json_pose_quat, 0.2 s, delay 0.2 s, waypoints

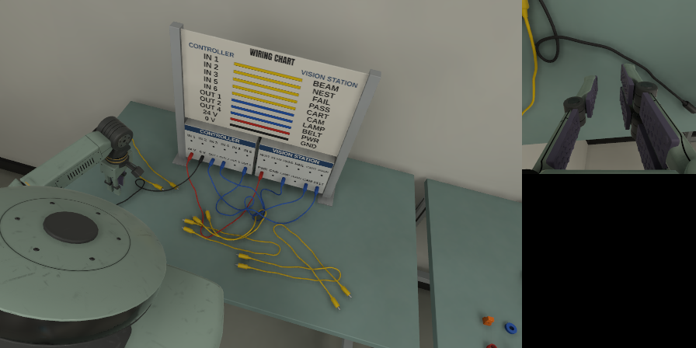R 611 284 82, 3 17 -99, -99 16 -1, 25. Base. Camera -32 -233 1041, 66 8 -75, 24 -96 12
{"arm": {"position": [0.611, 0.284, 0.082], "rotation": [0.067, -0.647, 0.758, 0.053], "gripper": 0.025}, "base": [0.000, 0.000, 0.000]}

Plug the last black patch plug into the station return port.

{"arm": {"position": [0.525, 0.367, 0.072], "rotation": [0.047, -0.846, 0.526, 0.073]}}
